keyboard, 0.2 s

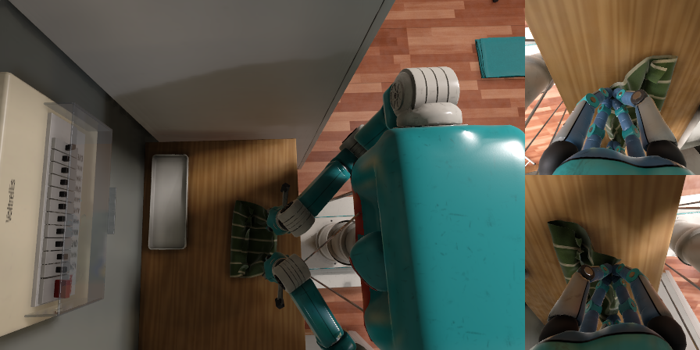R 37 1050 52, -22 98 1, 65 16 -74, 1, tips 0 -10 124, 6 0 124, 0 4 127, -7 0 125. L 31 1052 -77, -18 98 1, -73 -12 -67, 3, tips 0 10 124, 9 0 126, 0 -6 127, -6 0 125. Base. Camera 1111, 0 98 18, 100 0 0

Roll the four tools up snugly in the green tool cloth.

R> a14 r12 w1 j4 x1 L> a14 r14 w1 j6 x3
